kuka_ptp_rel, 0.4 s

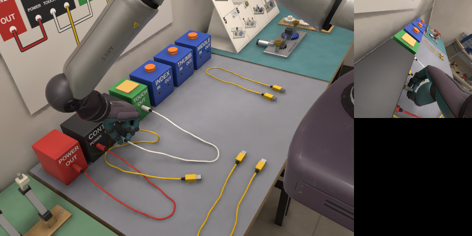R joints -6 74 33 73 111 -77 -29, 572 127 849, -1 2 -100, 4 -100 -2, 6, tips 15 34 124, 24 56 125, 7 54 125, -10 43 56, -22 42 51. Torso joints 789. Base. Camera 43 451 1394, 55 -54 -64, -75 -66 -8

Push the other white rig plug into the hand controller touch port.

PTP_REL {A1 -0.22, A2 0.64, A3 0.03, A4 -1.78, A5 0.04, A6 -0.42, A7 -1.07}
GRIP(0.0)
